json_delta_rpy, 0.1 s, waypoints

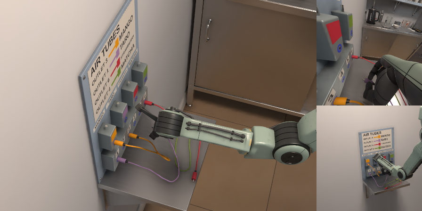R 707 9 66, 40 1 -92, -29 -95 -13, 0, tips 22 41 128, 25 67 131, 8 54 75, -14 51 67. Camera 421 879 1291, 20 -61 -77, -94 -33 1

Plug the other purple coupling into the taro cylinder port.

{"arm": {"position": {"x": 1.8, "y": 2.4, "z": 23.5}, "rotation": {"roll": 0.3, "pitch": 0.6, "yaw": 3.3}, "thumb": {"thumb_x": 2.0, "thumb_y": 14.0, "thumb_z": -7.1}, "index": {"index_x": 2.5, "index_y": -13.9, "index_z": -9.0}, "middle": {"middle_x": 0.0, "middle_y": 0.2, "middle_z": 0.8}, "ring": {"ring_x": 0.0, "ring_y": -0.7, "ring_z": 0.8}}}
